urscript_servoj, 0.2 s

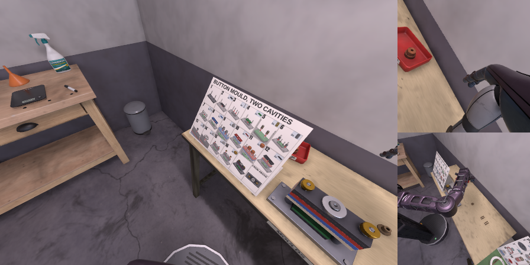R joints 106 73 -104 96 -101 57 -153, 536 -365 203, 0 -1 -100, 100 1 0, 81, tips 12 -10 103, 20 89 104, 6 89 105, -9 33 55, -18 33 49. Torso joints 677. Base. Camera 123 31 559, 63 30 -72, 43 -90 0
servoj([1.8586, 1.2677, -1.8218, 1.6740, -1.7698, 0.9946, -2.6744])
rq_move(0)
set_thumb([0.012, -0.010, 0.103])
set_index([0.020, 0.089, 0.104])
set_middle([0.006, 0.089, 0.105])
set_ring([-0.009, 0.033, 0.055])
set_little([-0.018, 0.033, 0.049])
set_torso([0.677])
set_base([0.000, 0.000, 0.0000])

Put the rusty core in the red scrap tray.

halt
